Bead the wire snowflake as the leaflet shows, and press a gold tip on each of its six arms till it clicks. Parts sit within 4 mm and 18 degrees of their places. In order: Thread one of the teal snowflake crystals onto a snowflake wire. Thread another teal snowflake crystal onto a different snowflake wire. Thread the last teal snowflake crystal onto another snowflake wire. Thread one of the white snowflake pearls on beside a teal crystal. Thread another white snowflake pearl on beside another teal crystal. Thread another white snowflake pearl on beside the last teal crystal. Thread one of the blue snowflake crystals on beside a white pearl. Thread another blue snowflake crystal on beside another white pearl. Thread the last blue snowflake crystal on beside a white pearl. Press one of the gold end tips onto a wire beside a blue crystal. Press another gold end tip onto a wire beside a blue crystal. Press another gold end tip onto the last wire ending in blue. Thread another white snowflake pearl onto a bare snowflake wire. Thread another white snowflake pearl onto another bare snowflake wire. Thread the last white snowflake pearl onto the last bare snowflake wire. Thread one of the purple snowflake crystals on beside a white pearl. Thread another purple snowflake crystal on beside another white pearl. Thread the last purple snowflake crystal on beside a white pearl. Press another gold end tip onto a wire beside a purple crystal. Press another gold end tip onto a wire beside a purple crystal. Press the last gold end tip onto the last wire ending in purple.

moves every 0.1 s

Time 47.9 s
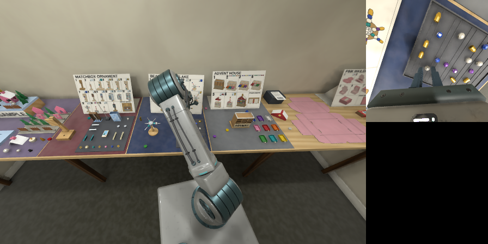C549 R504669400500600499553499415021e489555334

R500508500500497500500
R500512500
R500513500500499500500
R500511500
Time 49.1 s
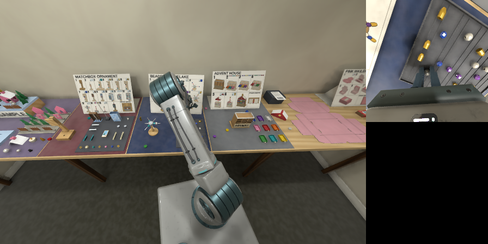C549 R504675400500600499556499417015e489558337

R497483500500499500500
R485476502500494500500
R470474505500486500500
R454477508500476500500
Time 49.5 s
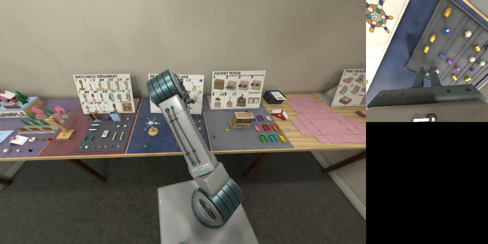C549 R498666401500600499564500423015e488554332

R443481510500468500500e485503491
R438485510500463500500
R436488508500462500500
R437489508501462500500
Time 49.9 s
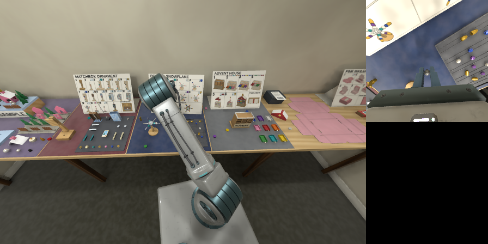C549 R472659405501600499594499465015e482556330

R437491507501461501500
R439492504500461501500
R444493502500463500500
R453495497500466500500
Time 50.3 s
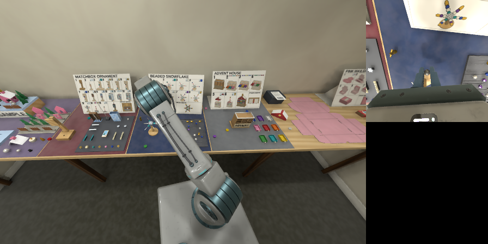C549 R446655406501600500598499521015e477563331

R465497493500470501500
R482498490500479501500
R496498489500488500500
R501499492500494500500
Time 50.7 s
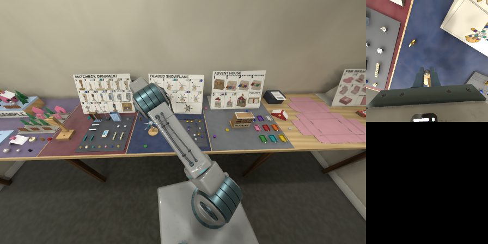C549 R437655403501600500585499552015e475563331

hold
hold
hold
R501500499
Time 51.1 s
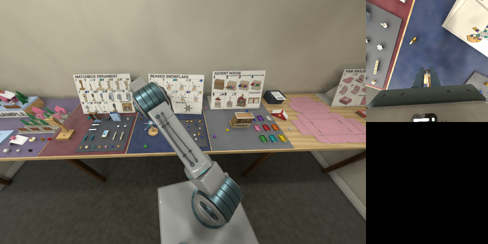C549 R437655402501600500584499554015e476563330

R501500497
R502500496
R503499495
R504500494e499494493
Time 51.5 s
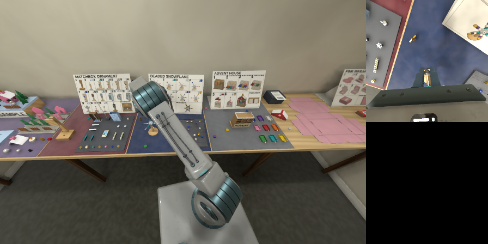C549 R438655400501600500584500554015e476561329

R505500492
R506500491
R507499490
R507500489
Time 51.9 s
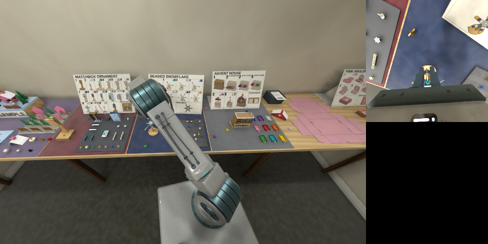C549 R441655396501600500584500554015e476558326

R506500490
R505500492
R504499495
hold
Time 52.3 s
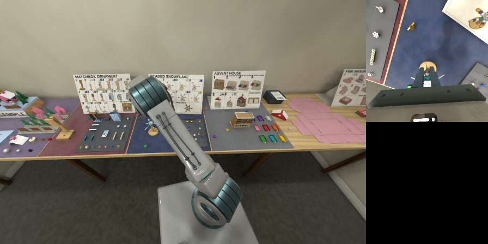C549 R443655393501600500584500554015e477555324

hold
hold
R500500500500500500506
hold
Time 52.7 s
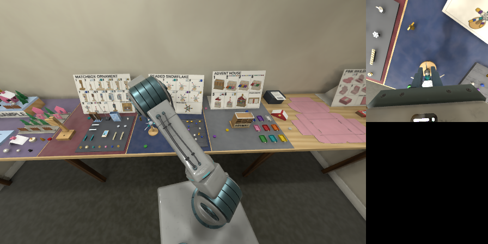C549 R443655393501600500584500554021e477555324

hold
hold
R501496500
R501487501
R508481499
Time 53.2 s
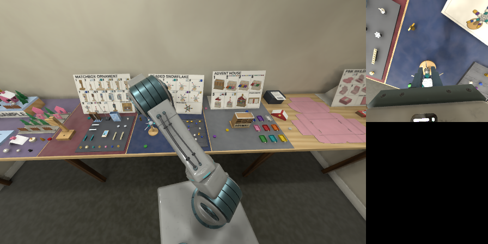C549 R443651393501600500584500554021e478554323

R522481494500501500500
R538487488500502500500
R552495484500502500500
R560504481500502500500
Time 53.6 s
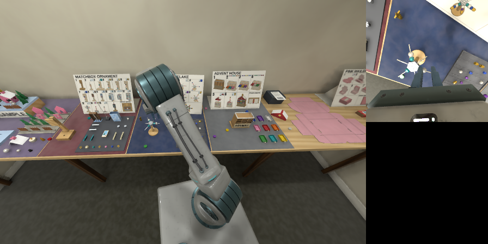C549 R461647388500600500586500552021e487544319

R562510479500503500500
R561513479500503500500e523483491
R561515480500503499500
R560517480500503499500
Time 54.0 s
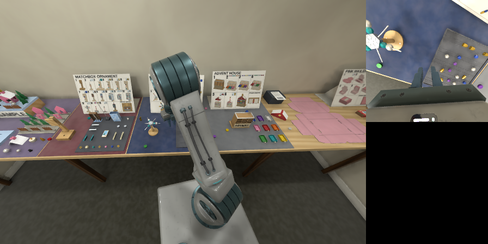C549 R487653379500600501588499548021e497536315

R561519480499503500500
R559520481499503500500
R556522481500503499500
R549521483500503499500
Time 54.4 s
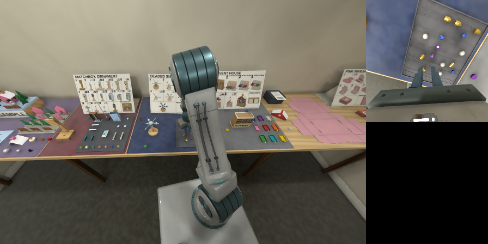C549 R512662371500600500590500544021e508533318

R541519486
R530516490500502500500
R520512494
R511507496
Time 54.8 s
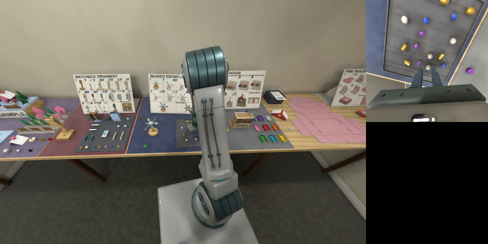C549 R523669368500600500591500542021e514534322

hold
hold
hold
R500504502
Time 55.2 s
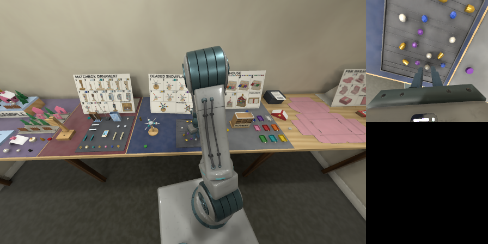C549 R524669367500600500591500542021e515535323

R501508502
R501512502
R500514501
R500512500
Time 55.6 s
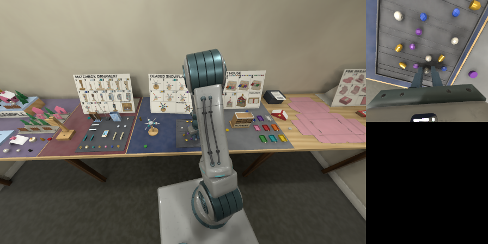C549 R524674368500600500591500542021e515537327

R500507500
R500503500
R500501500
hold
hold
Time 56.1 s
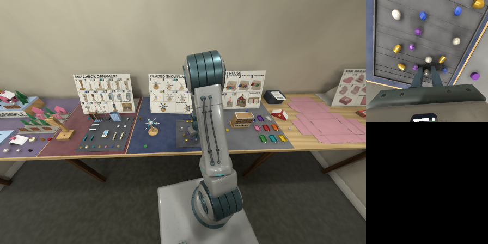C549 R524676368500600500591500542021e515539329

R500500500500500500491
hold
hold
hold
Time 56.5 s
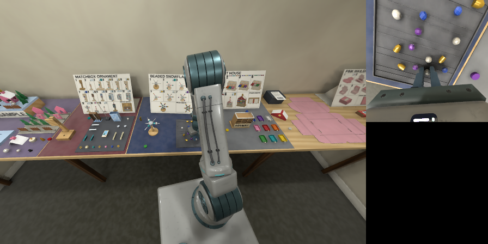C549 R524676368500600500591500542015e515539329

R500495500
R500486500
R491478498500496500500
R475473496500488500500
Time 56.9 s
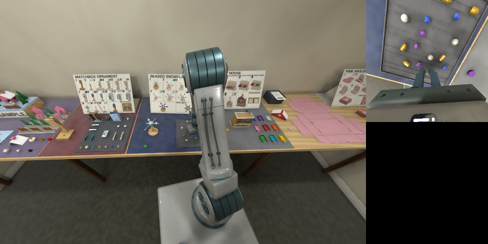C549 R521669367500600500589500546015e514536324

R458474494500476500500e484487471
R445478492500465500500
R437484491500457499500
R434487492500454500500
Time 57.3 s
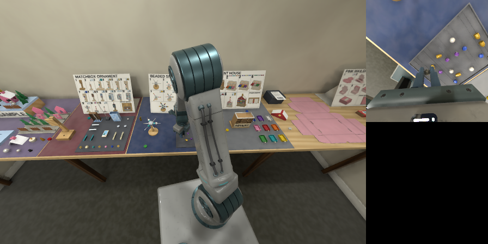C549 R497660364501600501553499585015e508531313

R434490492500453500500
R434491493500453500500
R433493494500453500500
R433495495500454501500
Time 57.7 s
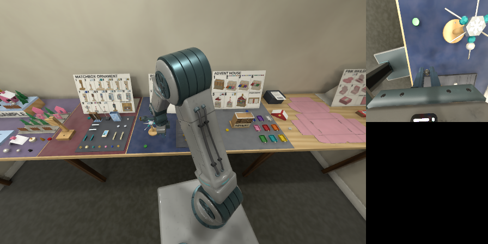C549 R469656361501600501485499599015e502532311

R434496497500454501500
R437496500500453500500e479515510
R444496504500456500500e480516513
R455498509500461501500e485516516
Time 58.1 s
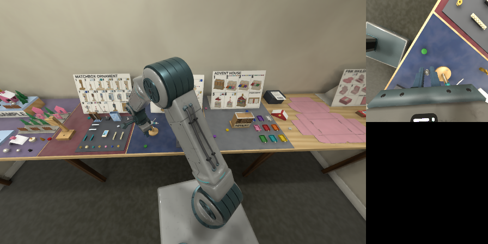C549 R443655362500600501427500568015e494538315

R472499514500470501500
R490500515500480501500
R500499511500489501500
R502499505500495500500
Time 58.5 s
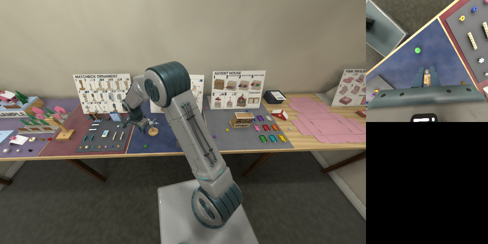C549 R439655367500600500411500546015e492542321

hold
hold
R501500500
hold
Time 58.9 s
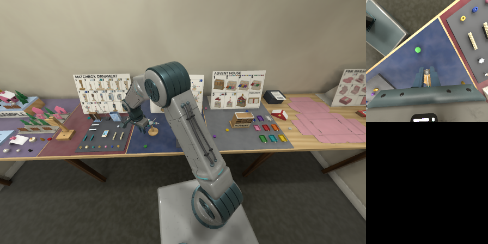C549 R439655367500600500411500546015e492542321

hold
R501500501
R502500502
R503500504
R503500506
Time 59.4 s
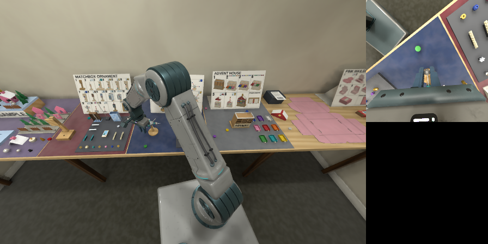C549 R440655368500600500411500546015e492542322

R504500507
R504500508
R505500509
R506500510
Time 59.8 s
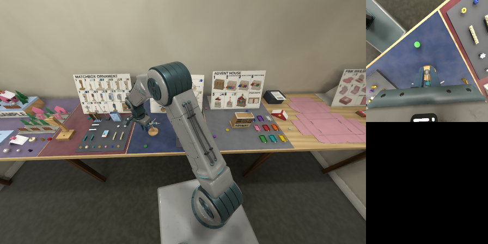C549 R442655372500600500411500546015e493543323

R507500511
R506500511
R504499508
R503500505
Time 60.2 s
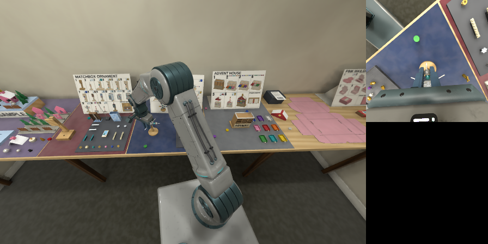C549 R444655375500600500411500546015e494544325

hold
hold
hold
R500499501500500500506
hold
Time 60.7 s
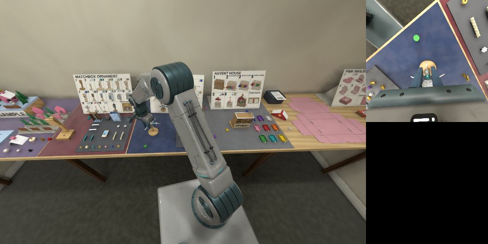C549 R444655376500600500411500546021e494544326

R500500500
hold
R500496499
R500488499
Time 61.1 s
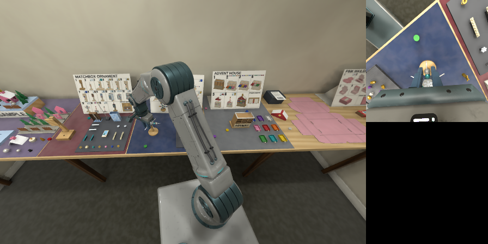C549 R444654376500600500411500546021e494544325

R507482498500501500500
R519480497500503500500
R534484497500505500500
R549492497500508500500
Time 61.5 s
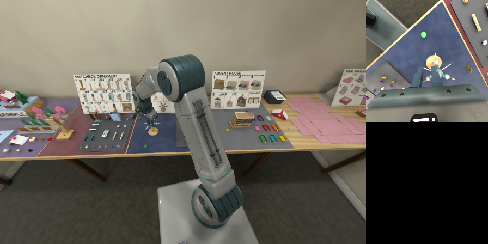C549 R454647375500600500414500551021e500538321

R558501497500509500500
R561506497500510500500
R561509497500510500500
R560512497500510500500
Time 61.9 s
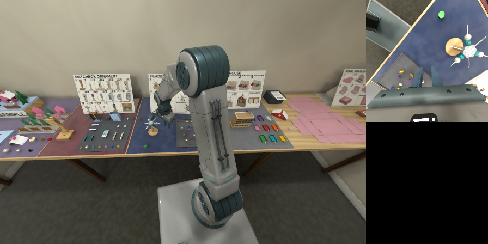C549 R480649373499600501422499563021e512532317

R560514497500510500500e518495497
R560516498500510499500
R559517498500510499500
R559519498500510500500
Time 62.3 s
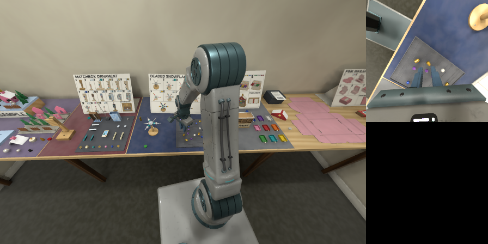C549 R505657373500600501433499574021e520530317

R557520497500510500500
R554520497500510500500
R547519498500509499500
R539518498500508499500
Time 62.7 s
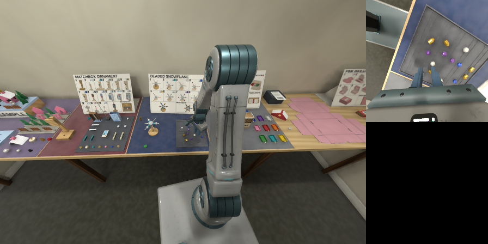C549 R527665372500600501444499583021e529532322

R527514499500507500500
R517510499500505500500
R509506500
R504503499
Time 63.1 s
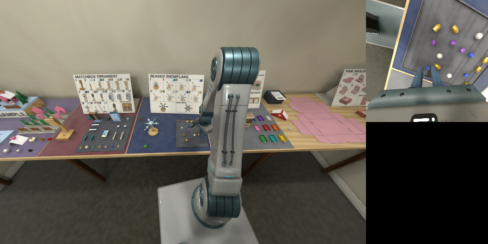C549 R534669371500600500449500586021e533535326

hold
hold
hold
R500504501500499500500
R501508501500498500500
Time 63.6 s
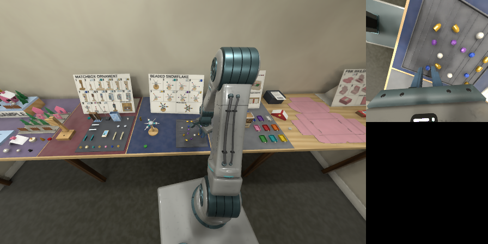C549 R534670371500600500448500585021e533535326

R501511500
R500512500
R500511500
R500508500
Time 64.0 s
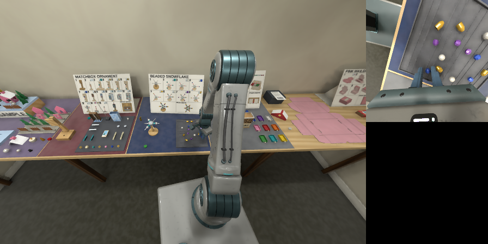C549 R534675371500600500447500585021e534538330

hold
hold
hold
R500500500500500500490
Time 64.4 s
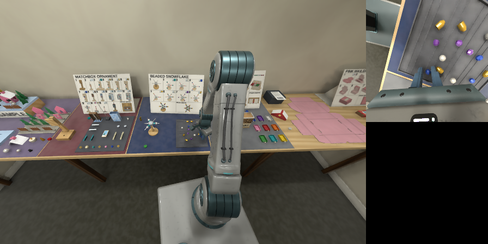C549 R534675371500600500447500585021e534538331

hold
hold
hold
R500495500500500500497
R499487500
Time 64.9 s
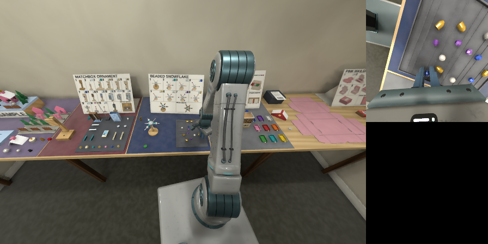C549 R534674371500600500447500585013e534538330

R491479498500499500500e491488483
R477473496500497500500
R461473493500495500500
R448477490500493500500
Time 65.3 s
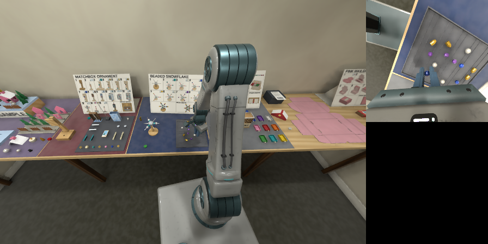C549 R522663369500600501443499582013e528532321

R440483489500491500500
R436487490499490500500
R436490491499491500500
R436492491500491500500
